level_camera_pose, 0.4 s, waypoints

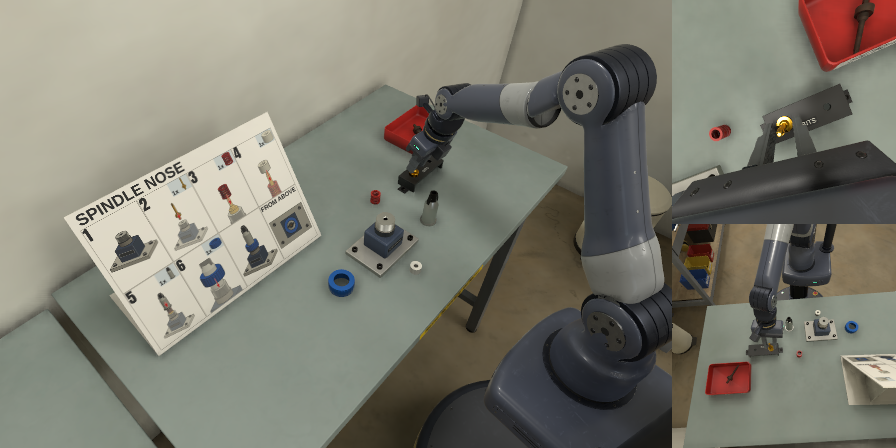R 201 738 890, -21 95 25, 76 0 66, 26. Base. Camera 800, 0 73 68, 100 0 0
R550684472479595525576500566026 B500500500

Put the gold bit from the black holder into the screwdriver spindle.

R550685472479595525576500566000
